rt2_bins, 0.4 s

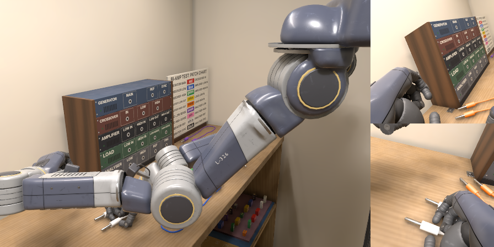R 523 232 816, 6 44 -90, 99 -14 0, 11, tips 17 28 106, 17 65 108, 6 43 75, -10 40 66, -22 39 60. L 609 286 957, 16 -64 -75, -60 54 -58, 11, tips 17 -28 107, 18 -66 108, 6 -43 74, -10 -40 66, -21 -39 59. Base. Camera 5 737 1311, 49 -83 -28, -86 -51 -1

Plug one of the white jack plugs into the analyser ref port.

0 128 128 128 128 128 128 249 128 130 128 129 124 128 128 128 128 128 128 128 128 128 128 128 128 128 128 128 128 225 128 128 128 128 128 128 128 128 128 128 128 128 128 128 128 128 128 128
